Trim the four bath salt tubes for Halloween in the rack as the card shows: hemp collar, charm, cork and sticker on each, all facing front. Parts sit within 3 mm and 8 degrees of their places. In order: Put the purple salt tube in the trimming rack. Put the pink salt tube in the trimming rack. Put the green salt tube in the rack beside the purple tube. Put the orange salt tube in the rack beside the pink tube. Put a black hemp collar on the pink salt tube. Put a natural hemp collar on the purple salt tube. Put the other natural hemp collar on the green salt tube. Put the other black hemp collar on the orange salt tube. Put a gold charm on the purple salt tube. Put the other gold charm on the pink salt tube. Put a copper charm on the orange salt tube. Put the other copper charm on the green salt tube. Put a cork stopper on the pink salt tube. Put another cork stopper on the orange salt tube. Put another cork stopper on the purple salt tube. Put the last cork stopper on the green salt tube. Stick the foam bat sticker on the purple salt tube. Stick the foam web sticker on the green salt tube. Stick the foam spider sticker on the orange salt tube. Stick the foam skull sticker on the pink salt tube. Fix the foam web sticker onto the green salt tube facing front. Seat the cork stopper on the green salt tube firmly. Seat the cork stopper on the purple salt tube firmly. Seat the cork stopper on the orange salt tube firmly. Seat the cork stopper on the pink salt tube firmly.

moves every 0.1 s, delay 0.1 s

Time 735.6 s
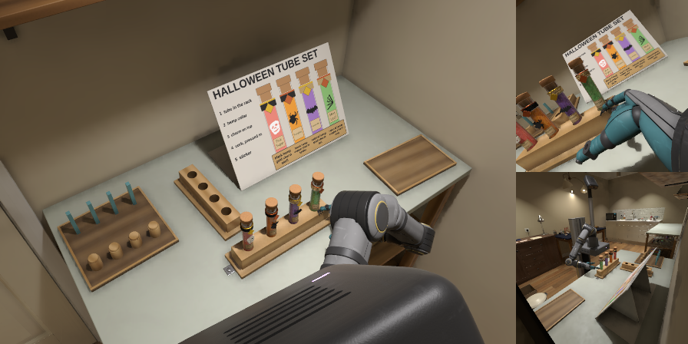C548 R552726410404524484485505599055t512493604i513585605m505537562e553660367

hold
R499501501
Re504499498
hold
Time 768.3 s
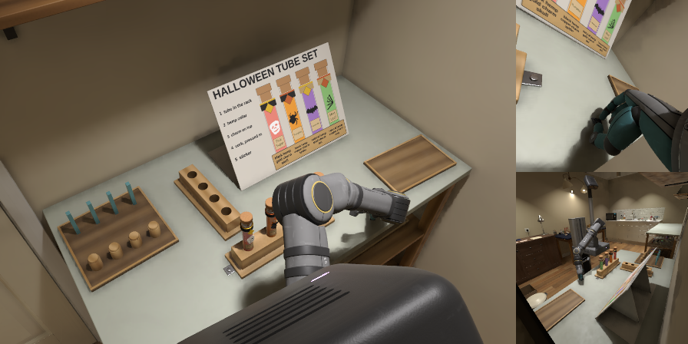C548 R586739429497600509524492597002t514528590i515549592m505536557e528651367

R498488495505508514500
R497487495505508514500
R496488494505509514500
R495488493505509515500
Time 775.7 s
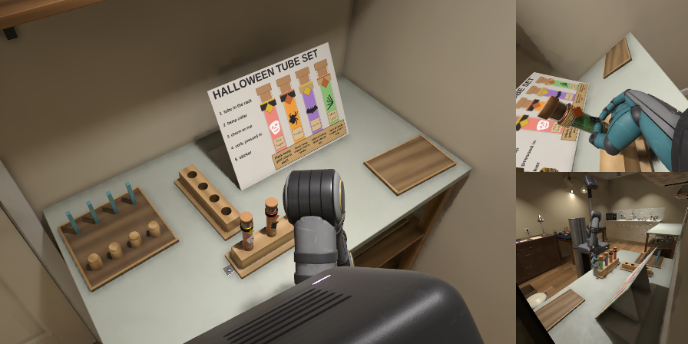C548 R546720423445506583578540549002t515528590i515548592m505536557e530635357

R497500504
Rt500503500
R497500505
hold
hold
hold
hold
R496500505
hold
hold
hold
hold
hold
hold
R497500505
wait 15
R497500503
R498500502
hold
hold
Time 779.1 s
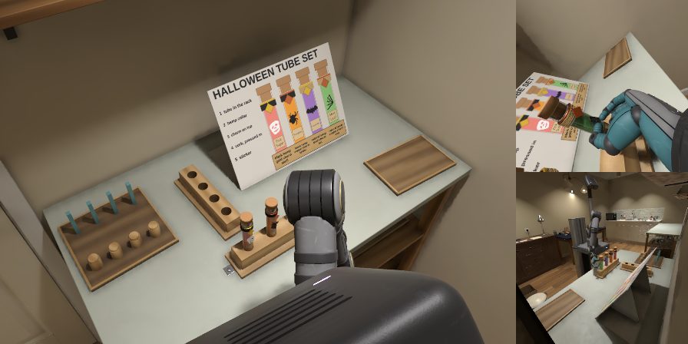C548 R546720423445506583578540549002t515528590i515548592m505536557e530635357

R499500502
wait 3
R499500501
hold
hold
Ri501497498
Rt500501500i500499499
Rt500499500i500501500
hold
Rt500497500i500502500
Rt500497500i500503500
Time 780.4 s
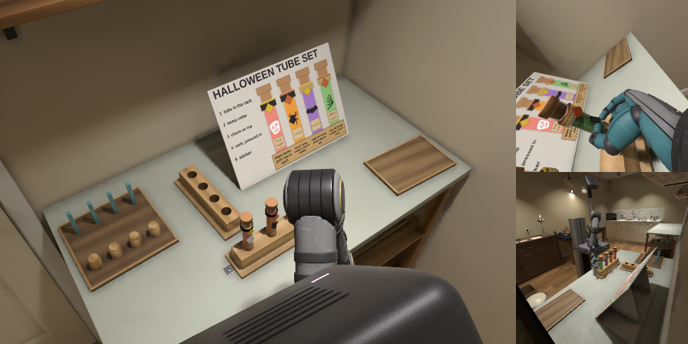C548 R546720423444506583578540549002t515528590i515549592m505536557e530635357

Rt500495500i499506500
Rt499491501i498511500m500500503
Rm500500504
Ri499507500m500500504
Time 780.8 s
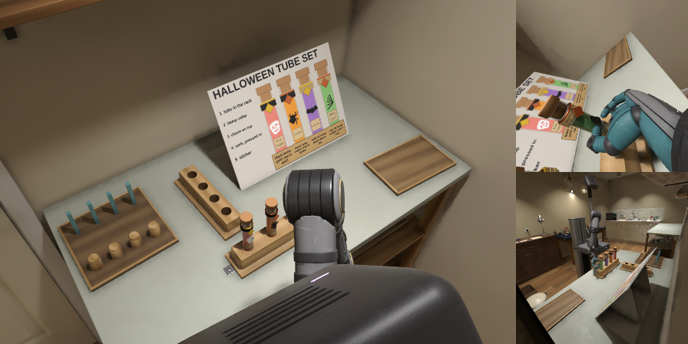C548 R546720423444506583578540549013t514521591i514557592m505536558e530635357

Rt500498500m500500503
Rt500499499
hold
hold
Rm500500501
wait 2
R501499499
R503497497
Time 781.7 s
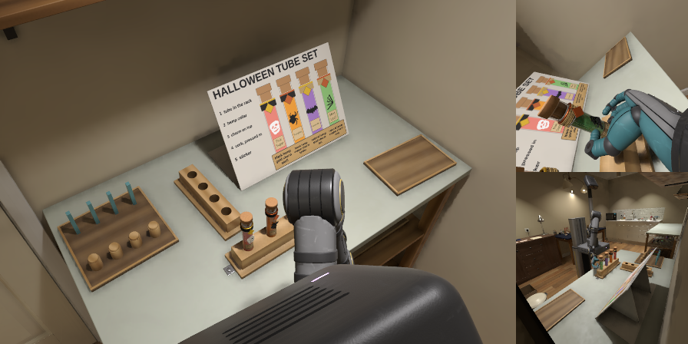C548 R546720423444506583578540549019t514517590i514562592m505536562e530635357

R505496495
R507496493
R508496491
R508496491
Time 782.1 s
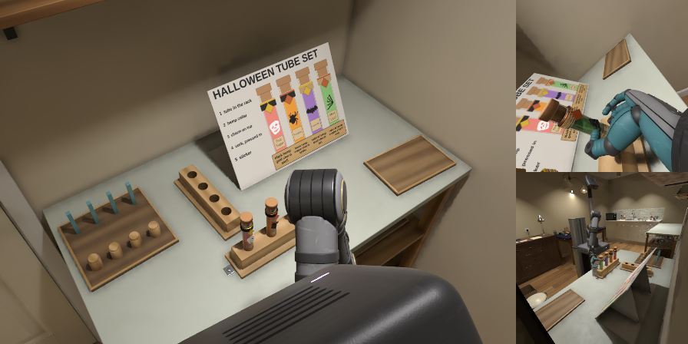C548 R547719421445506583578540549019t514517590i514562592m505536563e530634356

R506497493
R504498496
hold
hold
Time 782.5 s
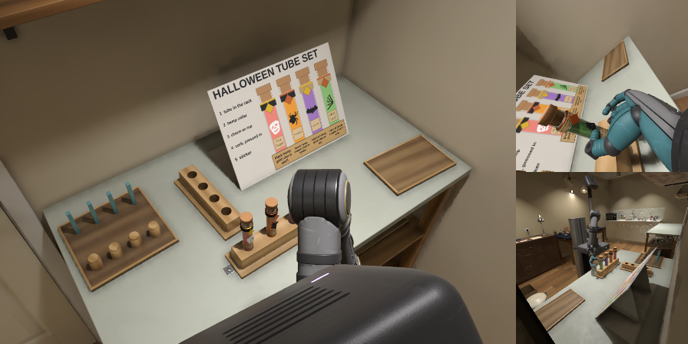C548 R549718419445507583578540549019t514517590i514562592m505536563e532633355

hold
R505496492
R510490485
R512475484
R509461488
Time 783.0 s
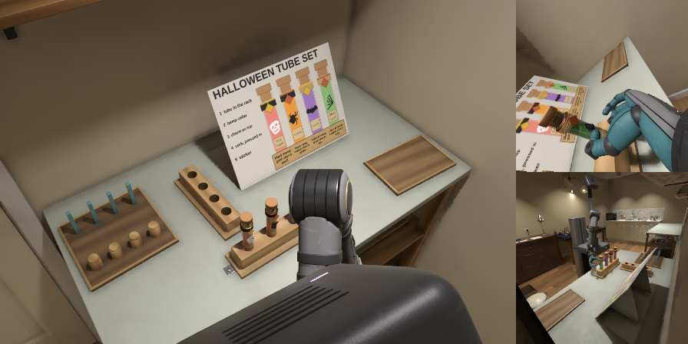C548 R550717417445507583578540549019t514517590i514562592m505536563e532632354

R503450496
R499447501
R497451503
R498459502
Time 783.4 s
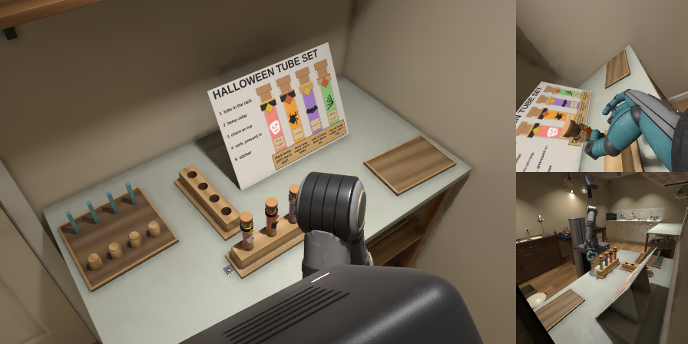C548 R553705415445507583578540549020t514517590i514562592m505536563e533622342

R499472501
R499484501
hold
hold
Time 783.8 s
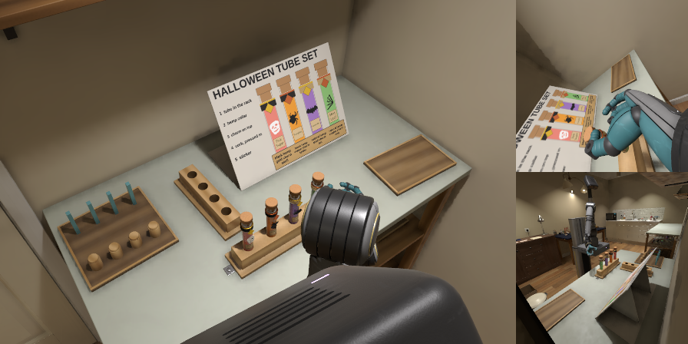C548 R552694415445506583578540549020t514517590i514562592m505536563e534616330

hold
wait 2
Rt500499503i500503504m500500503
Rt500492510i501512511m499502517
Rt500481514i504521513m499520535
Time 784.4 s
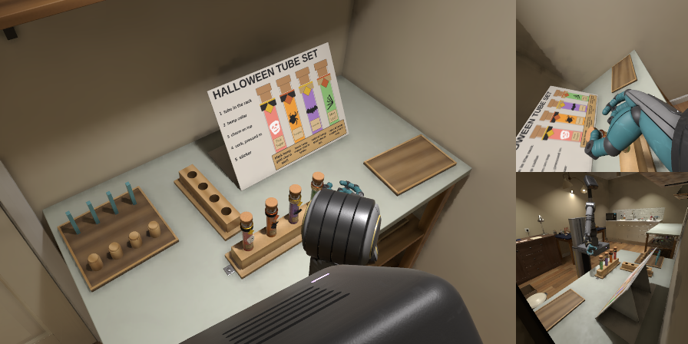C548 R552694415444506583578540549021t514516592i513564594m505536564e534616329

Rt501476510i504520508m500547538
Rt500481504i505513502m501546526
Rt499490500i504505500m501533510
Rt498495500i503503500m501518501
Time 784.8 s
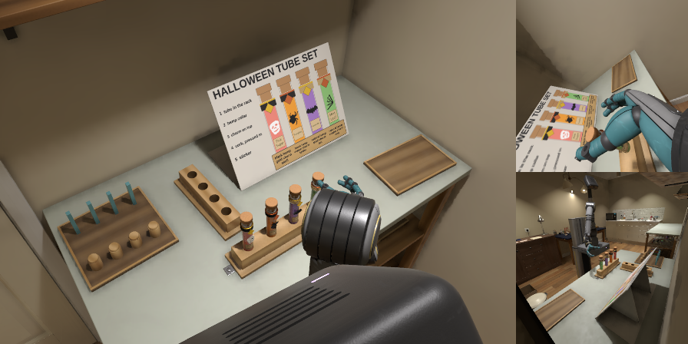C548 R552694415444506583578540549076t514493604i518586605m505578605e534616329

Ri501503500
Rm500505499
Rt500499500
R500499502498497498500t500510502i500495501m500495500
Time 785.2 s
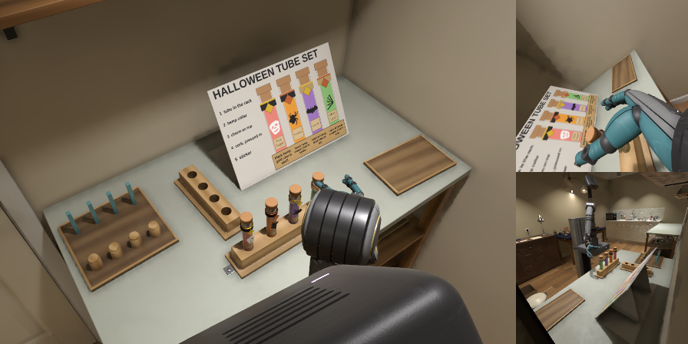C548 R552694415444506583578540549081t513490603i520588605m505589606e534616329

R500497503495492494500t500516501i500490500m500489500
R499494506490485488500i500489500m500488500
R499493508486479482500t500511500m500488500
R498494509483475478500t500504500i501493499m500488500
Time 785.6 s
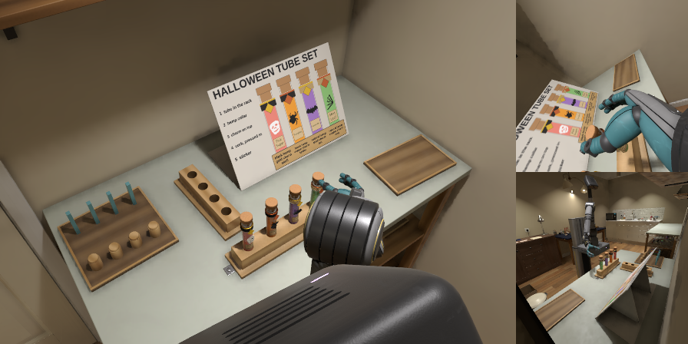C548 R551693416440512579576538552063t513503605i519578606m505580605e535616328

R498495510483473475500t500504500i501500500m500499500
R497496510483472472500t500508500i500497500m500499500
R497495511484471471500t500502500i500498500m500498500
R496495511486471470500t500502500i500495500m500495500
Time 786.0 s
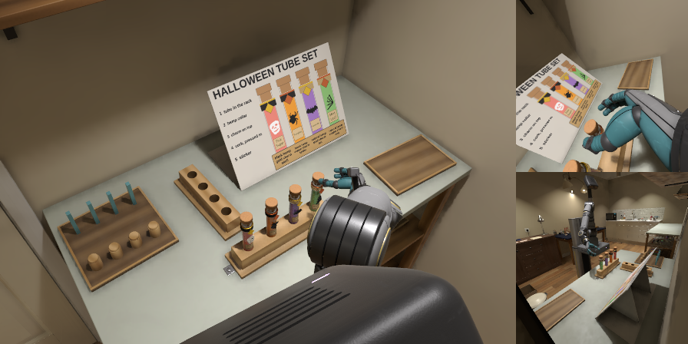C548 R550692418427543553567530568050t513511605i520573605m505574605e536615325

R495496511488471469500i500495500m500495500
R494498511490471468500t500504500i500499500m500499500
R493498511492470468500t499500500i500498500m500498500
R493498511493470468500t500499500m500499500
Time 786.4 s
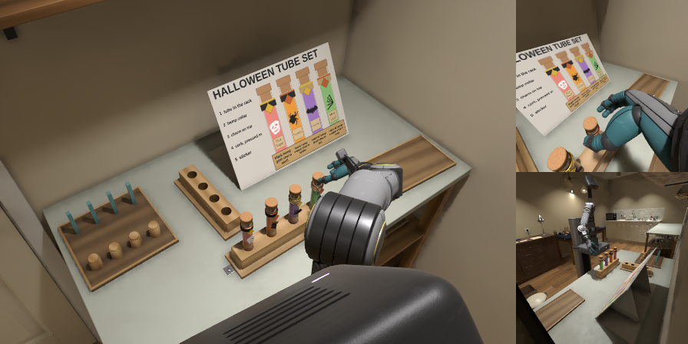C548 R549692421434571524552520583044t513512605i520569605m505569605e535615327

R492499510495470468500t500498500
R491499510497471468500
R490500509500471468500
R490500508502471468500
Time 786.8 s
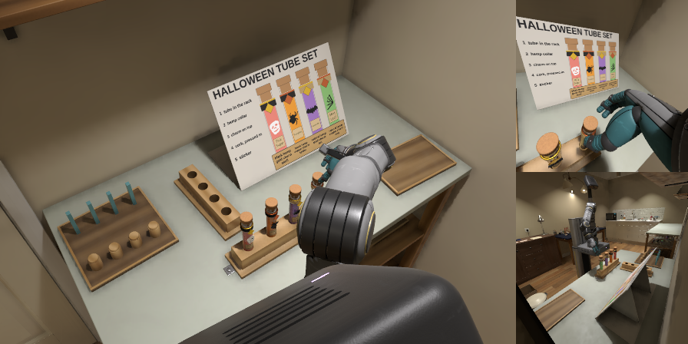C548 R547692423457590503529511595044t513511605i520568605m505568605e533616330

R490501507504472469500
R491501506504474471500
R492502504505478476500
R494501503504483482500
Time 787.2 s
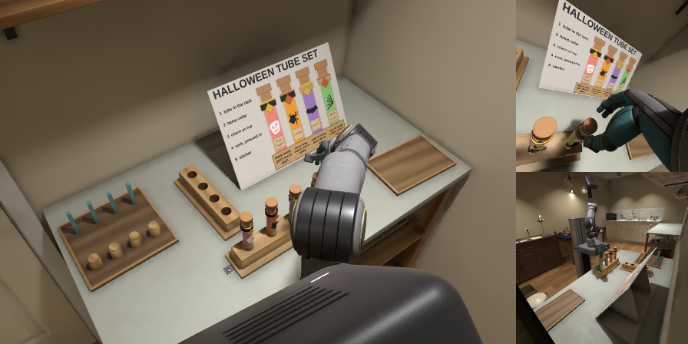C548 R545693425484599498505503600044t513511605i520568605m505568605e530617331

hold
hold
hold
hold
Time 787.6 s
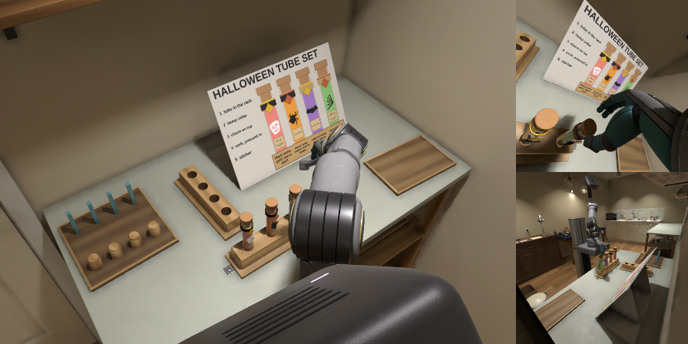C548 R545693425499600500491499600044t513511605i520568605m505568605e530616330

hold
R501505501
R501510501
R501515501
R500516500
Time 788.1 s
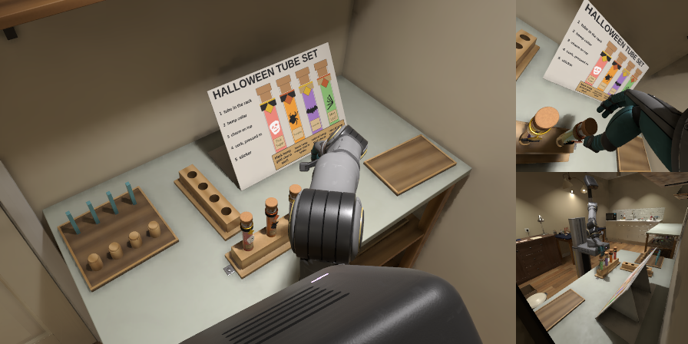C548 R545695425500600501491499600044t513511605i520568605m505568605e530616330

R500517500
R500516500
R500512501
hold
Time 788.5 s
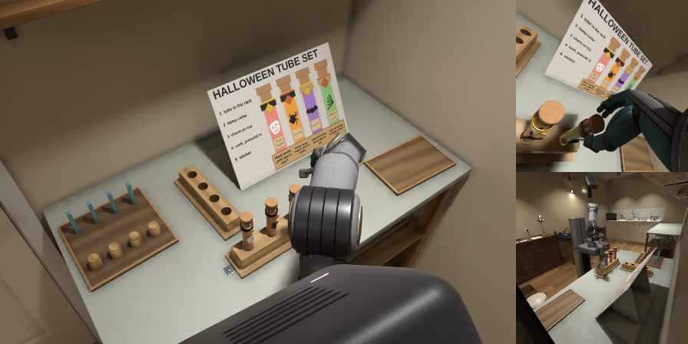C548 R545700425500600500491499600044t513511605i520568605m505568605e530617333

hold
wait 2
Rt500502500i500497500m500497500
Rt500505500i500495500m500495500
Ri500495500m500495500
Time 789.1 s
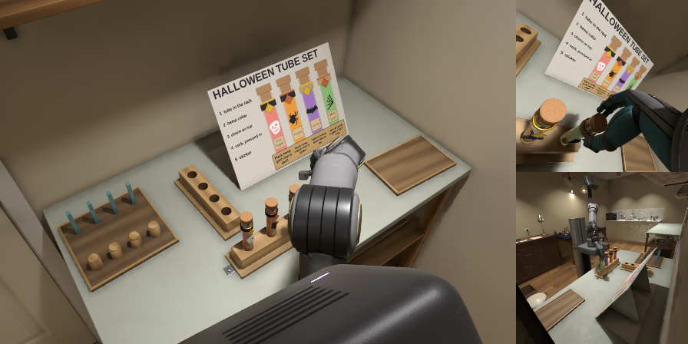C548 R545701426500600501491499600044t513511605i520567605m505567605e530618333

Rt500505500i500495500m500495500
Rt500504500i500495500m500495500
Rt500504500i500495500m500495500
Rt500504500i500495500m500495500
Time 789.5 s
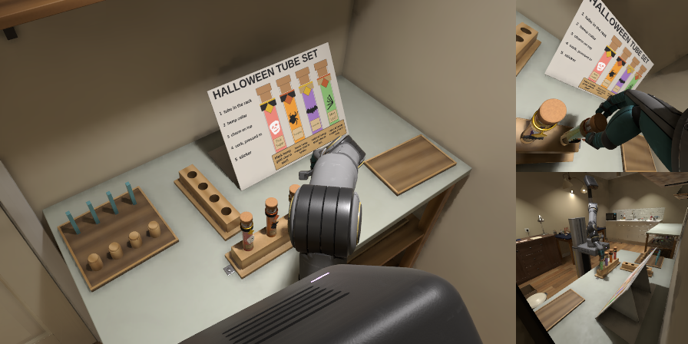C548 R545701426500600501491499600032t513517605i520561605m505561605e530618333

Rt500505500i500495500m500495500
Rt500505500i500495500m500495500
Rt500501500i500499500m500499500
Rt500505499i499498499m500498499
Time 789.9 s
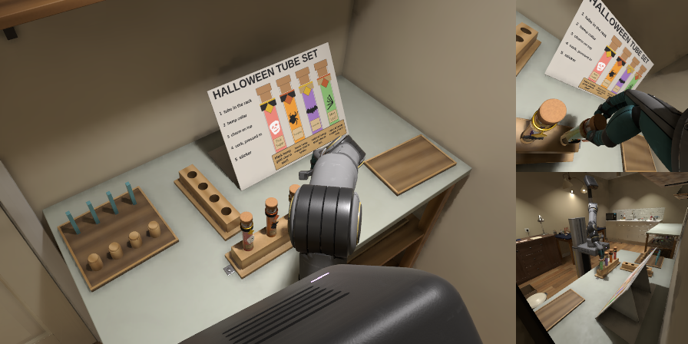C548 R545701426500600501491499600024t513519605i520556606m505556606e530618333

Rt500508498i499497499m500497498
R500500500
R500500499t501509498i500495499m500496499
R499500497
R499500496
R500500496
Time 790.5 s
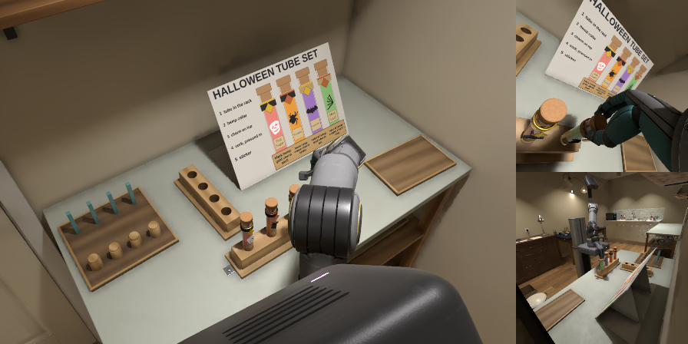C548 R545701425500600501491499600023t513521605i520556605m505556605e530618333

R500500497
hold
hold
hold
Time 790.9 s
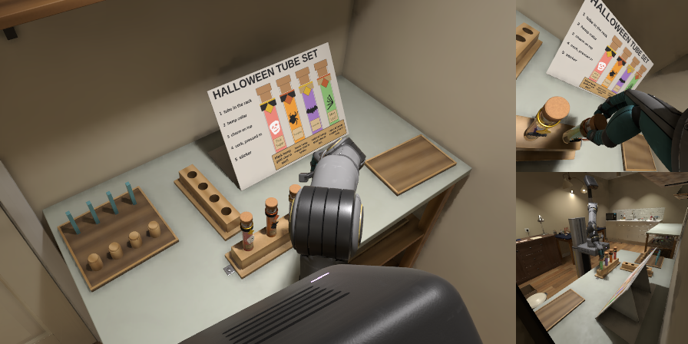C548 R545701424500600501491499600023t513521605i521556605m505556605e530617332

Rt500506499i499497499m500497499
Rt500502500i500499500m500499500
Rt500499500i500501500m500501500
Rt500499500i500502500m500502500
Rt500498500i500502500m500502500
Rt500498500i500503500m500503500
Rt500495500i500506500m500506500
Rt500492500i500509500m500510500
hold
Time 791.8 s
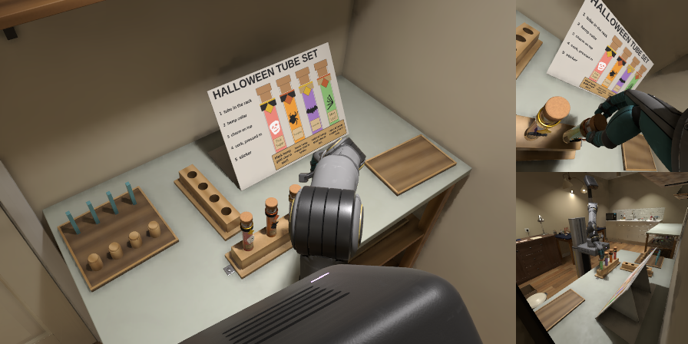C548 R545701424500600501491499600030t513517605i521560606m505560606e530617332

Rt500496500
Ri499502500
hold
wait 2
R500499500
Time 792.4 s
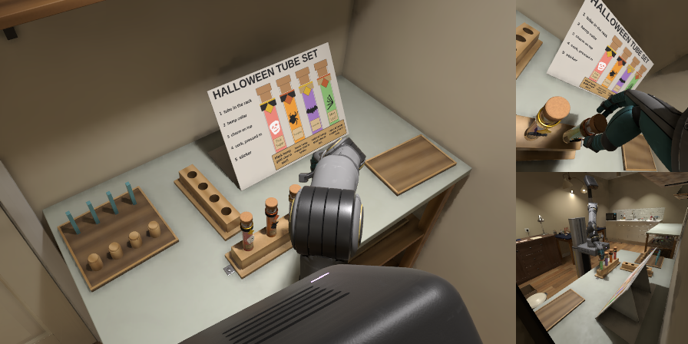C548 R545701424500600501491499600044t513511605i520567606m505568606e530617332

R499489499
R497480497500498500500
R485478491500492500500
R472483484500486500500
R463492478499482500500
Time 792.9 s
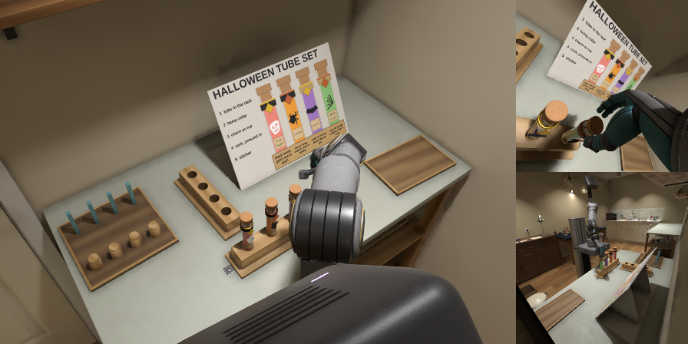C548 R544697423500600501489499599044t513511605i520567606m505568606e530616330

R461497476499481499500
R469504481499484500500
R478509488500488500500
R488515494
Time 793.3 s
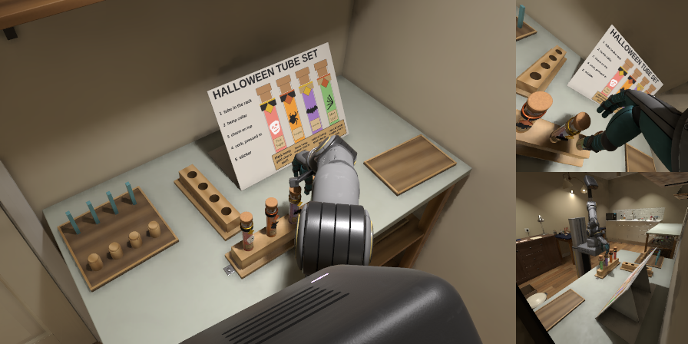C548 R533695417500600500471500596044t513511605i520567606m505568606e531614323

R494518499
R498515500
hold
hold
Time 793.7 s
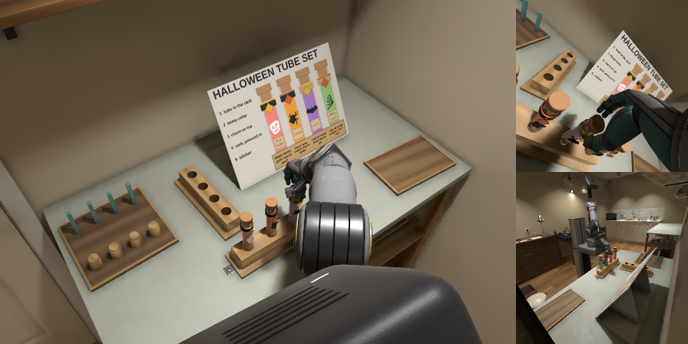C548 R530700415500600500465500594044t513511605i520567606m505568606e530614324

hold
hold
Rt500504500i500497500m500496500
Rt500506500i500495500m500494500
hold
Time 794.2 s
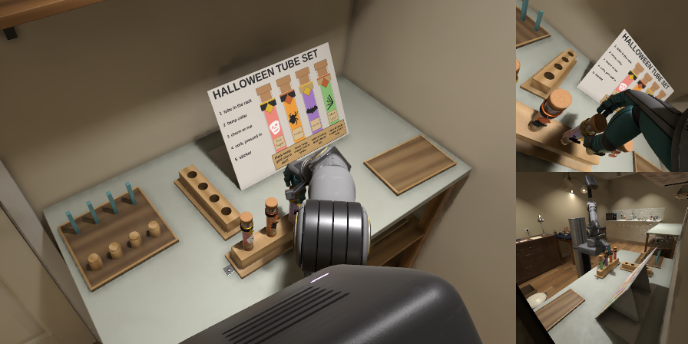C548 R530701415500600500465500594044t513511605i520567606m505568606e530615325

Rt500505500i500495500m500494500
Rt500505500i500494500m500494500
Rt500505500m500494500
Rt500505500i500494500m500494500
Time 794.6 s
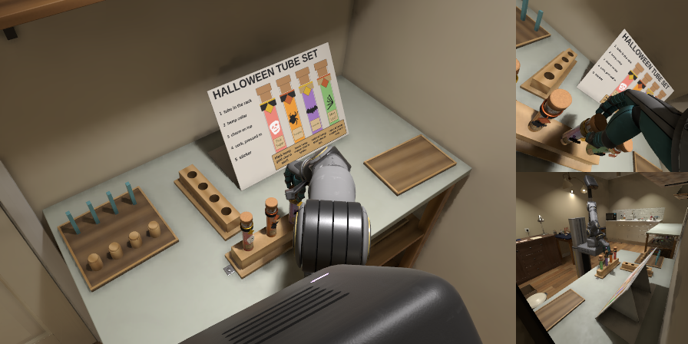C548 R530701415500600500465500594030t513518605i520561606m505560606e530615325

Rt500506500i500494500m500494500
Rt500501499i500494499m500499499
R500500499t500506498i500498499m500497498
R500501497t501510497i500498499m500496498
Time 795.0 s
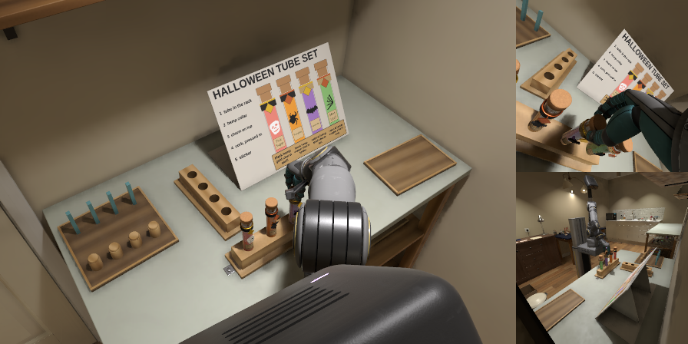C548 R530701415500600500465500594024t513519605i520556606m505556606e530615325

R500500496t501510498i500499499m500497499
R500500496t501507499
R500500497
Rt500506499
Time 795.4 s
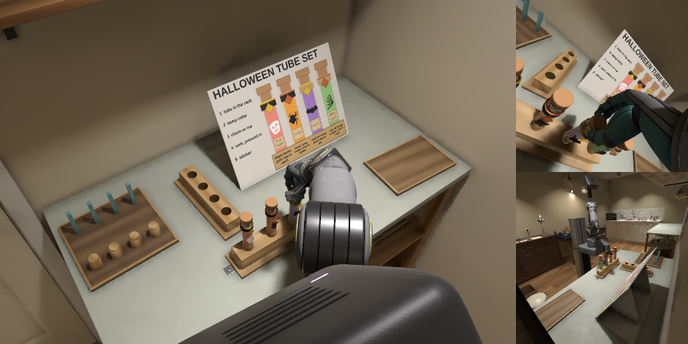C548 R530701414500600501465499594023t513520604i520557605m505556605e531614324

hold
Rt500507499
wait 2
Rt500504500i500499500m500498500
Rt500500499i500499500m500499500
Rt500499500i500501500m500501500
Rt500498500i500502500m500502500
Rt500498500i500503500m500503500
Rt500497500i500503500m500503500
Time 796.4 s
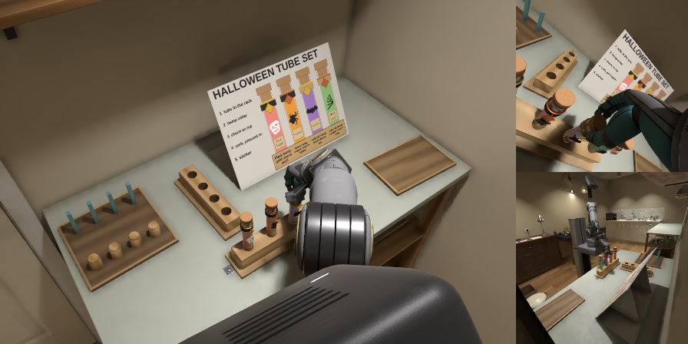C548 R530701414500600500465499594026t513518605i521558605m505557606e531614323

R500500500t500493500i500508500m500509500
Rt500493500i500508500m500509500
hold
hold
